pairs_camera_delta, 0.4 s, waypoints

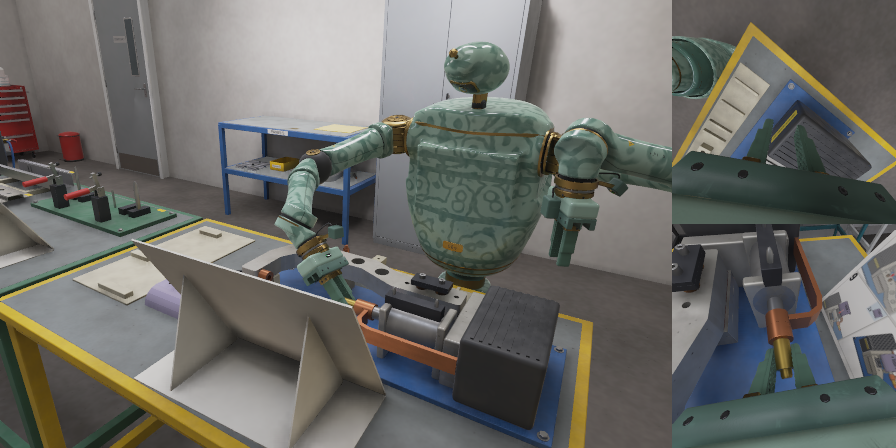R 25 167 888, 53 83 -19, -51 13 -85, 21. L 424 59 815, -1 93 36, -10 36 -93, 30. Base. Camera 545, 2 -93 -36

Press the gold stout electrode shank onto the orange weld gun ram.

R: position x=+5 y=+2 z=-3 rotation rx=+0.1 ry=-0.1 rz=+0.0 grip=-21 | L: position x=+0 y=+0 z=+0 | base forward=+0 left=+0 turn_left=+0.0
